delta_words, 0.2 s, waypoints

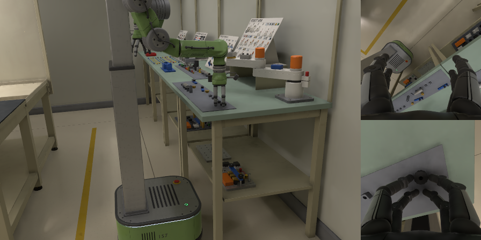R 171 395 1486, 0 100 0, -12 0 -99, 29, tips 18 -22 147, 18 23 147, -18 11 147, -18 -11 147. L -267 204 2098, 0 100 0, 52 0 85, 126, tips 18 74 147, 18 -74 147, -18 -74 147, -18 74 147. Base. Camera 1196, -1 30 95, 100 4 0

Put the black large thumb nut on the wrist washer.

R right 0 close 1t500500500i500500500m500494500r500505500 L right 0 B500500500
